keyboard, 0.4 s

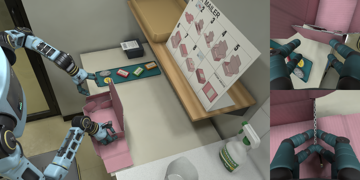R -56 1079 553, 61 79 10, 19 -2 -98, 0, tips 19 -6 128, 19 6 129, -19 6 128, -19 -4 128. L -179 971 787, 58 81 -8, -73 47 -50, 58, tips 19 37 131, 19 -38 131, -19 -37 131, -19 38 131. Base. Camera 1906, 4 78 63, 100 -6 0

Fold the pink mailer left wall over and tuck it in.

L> d7 f17 s18 k24 q3 j11 z2
